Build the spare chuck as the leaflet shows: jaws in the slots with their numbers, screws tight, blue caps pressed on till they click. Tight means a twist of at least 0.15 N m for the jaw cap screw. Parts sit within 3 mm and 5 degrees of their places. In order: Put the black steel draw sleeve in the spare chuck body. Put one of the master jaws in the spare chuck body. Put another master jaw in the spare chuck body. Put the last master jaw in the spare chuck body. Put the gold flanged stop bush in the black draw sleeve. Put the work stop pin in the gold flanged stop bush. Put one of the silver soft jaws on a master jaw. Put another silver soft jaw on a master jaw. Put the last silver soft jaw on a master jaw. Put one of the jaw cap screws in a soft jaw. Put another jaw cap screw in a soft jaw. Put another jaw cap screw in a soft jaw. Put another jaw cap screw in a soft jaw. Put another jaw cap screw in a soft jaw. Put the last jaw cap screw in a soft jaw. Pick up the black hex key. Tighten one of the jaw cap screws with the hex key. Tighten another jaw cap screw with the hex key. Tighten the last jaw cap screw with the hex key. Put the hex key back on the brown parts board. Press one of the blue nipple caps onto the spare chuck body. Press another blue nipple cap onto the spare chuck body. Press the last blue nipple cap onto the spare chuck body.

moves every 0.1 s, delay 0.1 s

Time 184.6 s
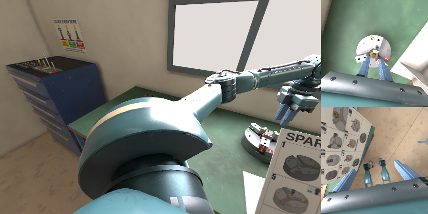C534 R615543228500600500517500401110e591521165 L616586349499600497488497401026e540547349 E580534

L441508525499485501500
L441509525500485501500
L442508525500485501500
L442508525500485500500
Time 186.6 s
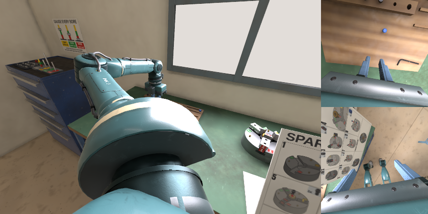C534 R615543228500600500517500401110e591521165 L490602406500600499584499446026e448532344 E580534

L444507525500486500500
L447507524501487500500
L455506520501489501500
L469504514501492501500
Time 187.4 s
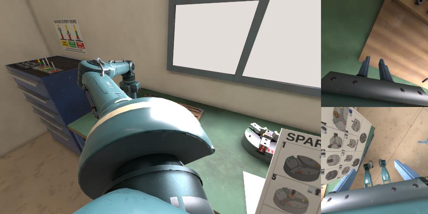C534 R615543228500600500517500401110e591521165 L459606420500600499596500471026e450537346 E580534

B498501497
B492504488
B484508474
B475513459
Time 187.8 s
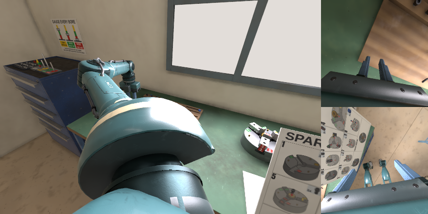C534 R615543228500600500517500401110e588521164 L459605420499600500596500471026e450537347 E580534

B468517447
B463520438
B459522432
B457523429
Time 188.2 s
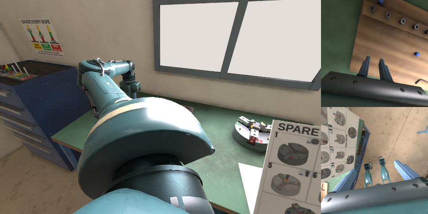C534 R615543228500600500517500401110e591521165 L459605420500600500596500471026e450537346 E580534

B458523429
B461521433
B465519440
B470516449
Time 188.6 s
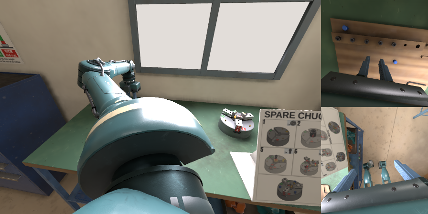C534 R615543228500600500517500401110e588521164 L459606420500600499596500470026e451537348 E580534

B476512461
B485507475
B494503489
hold
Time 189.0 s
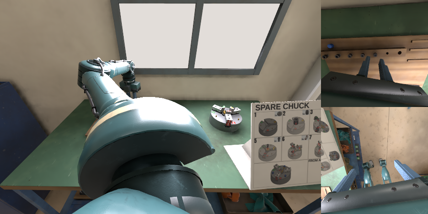C534 R615543228500600500517500401110e591521165 L459606420500600499596500471026e451537346 E580534

hold
hold
hold
hold
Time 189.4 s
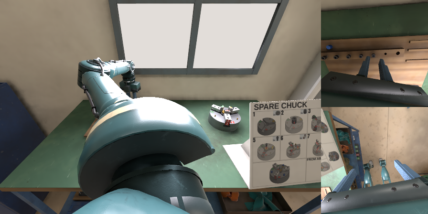C534 R615543228500600500517500401110e591521165 L459606420500600500596500471026e450537346 E580534

L498501499
L496503499
L496505499
L498507500500499500500
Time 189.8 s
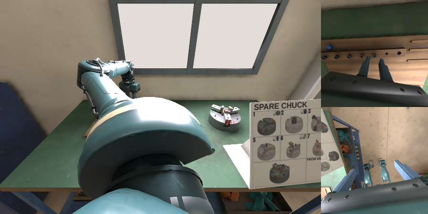C534 R615543228500600500517500401110e591521165 L458607419500600499596500470026e450537346 E580534

L499505500
L500503500
hold
hold
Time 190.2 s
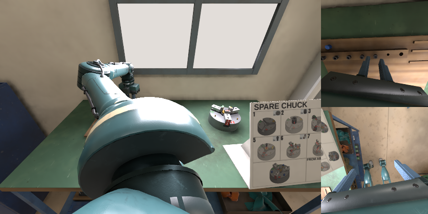C534 R615543228500600500517500401110e591521165 L458608419500600500596500471026e450538346 E580534

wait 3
L501505501
L502511501
L502514501
L501513500
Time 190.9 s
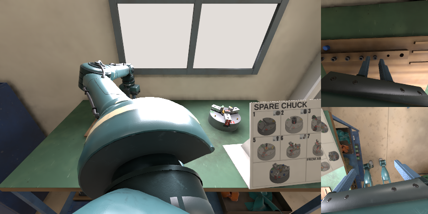C534 R615543228500600500517500401110e591521165 L458611420500600499596500471026e451540347 E580534

L500508500501500499500
hold
L500500500500500500500
hold
